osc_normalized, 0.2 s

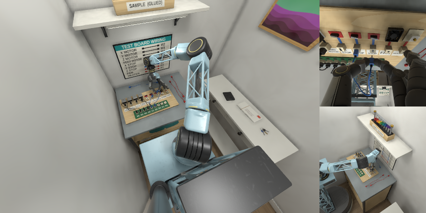R 670 -57 91, -53 -3 -85, 3 -100 1, 8, tips 0 -20 175, 30 94 177, 0 11 178, -30 107 171. Base. Camera 5 178 900, 50 -20 -84, -37 -93 0

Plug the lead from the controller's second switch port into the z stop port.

[-0.009, -0.008, -0.036, 0.004, 0.014, -0.005, 1.00, 0.000, -0.012, 0.006, 0.000, 0.000, 0.000, 0.000, 0.019, 0.009, 0.000, 0.000, 0.000, 0.000, 0.000, 0.000]
